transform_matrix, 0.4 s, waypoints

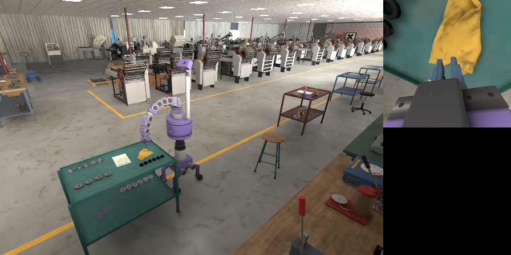R 590 140 90, -1 -1 -100, 71 -70 0, 16. Base. Camera 1517 1915 1256, -61 -67 -43, -74 67 0
matrix: 0.704 0.710 -0.006 0.590 0.710 -0.704 -0.007 0.140 -0.010 0.001 -1.000 0.090; gripper: 0.016
base: 0.000 0.000 0.000

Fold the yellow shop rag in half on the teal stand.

matrix: 0.762 0.647 -0.005 0.576 0.647 -0.762 0.004 0.156 -0.001 -0.007 -1.000 0.022
